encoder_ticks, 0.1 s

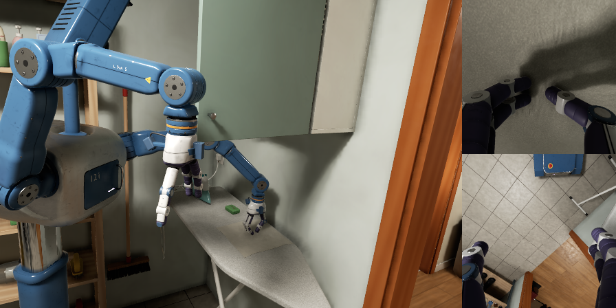R joints 162 0 80 0 -81 -90, 546 -225 1331, 0 0 -100, 0 100 0, 126, tips 0 -75 146, 12 74 147, -12 74 147. L joints 105 35 56 -10 -48 -162, 575 522 894, -1 -2 -100, 70 71 -3, 17, tips 0 17 142, 12 -17 144, -12 -17 144. Torso joints 831. Camera 800 -769 1601, -26 93 -26, 96 29 7
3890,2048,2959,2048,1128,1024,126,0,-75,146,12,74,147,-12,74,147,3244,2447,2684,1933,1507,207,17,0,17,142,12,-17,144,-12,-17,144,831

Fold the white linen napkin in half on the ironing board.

3891,2048,2960,2048,1128,1024,126,0,-75,146,12,74,147,-12,74,147,3238,2447,2678,1939,1500,201,0,0,-8,130,12,3,137,-12,3,137,831
